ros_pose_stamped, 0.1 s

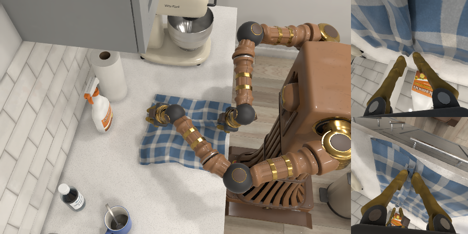R 387 84 32, 27 -32 -91, 0 94 -33, 11. L 675 87 35, 53 -38 -76, 0 90 -44, 18. Camera 487 723 1118, 7 -51 -86, -99 -14 0
right_pose: {position: {x: 0.3867, y: 0.0838, z: 0.0321}, orientation: {x: -0.021, y: 0.977, z: -0.165, w: 0.132}}
right_gripper: {position: 0.0111}
left_pose: {position: {x: 0.6748, y: 0.0874, z: 0.0346}, orientation: {x: -0.062, y: 0.936, z: -0.219, w: 0.268}}
left_gripper: {position: 0.0176}

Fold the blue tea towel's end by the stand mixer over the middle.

right_pose: {position: {x: 0.3867, y: 0.0894, z: 0.0345}, orientation: {x: -0.020, y: 0.979, z: -0.153, w: 0.130}}
right_gripper: {position: 0.0281}
left_pose: {position: {x: 0.6738, y: 0.0930, z: 0.0375}, orientation: {x: -0.061, y: 0.935, z: -0.219, w: 0.272}}
left_gripper: {position: 0.0276}
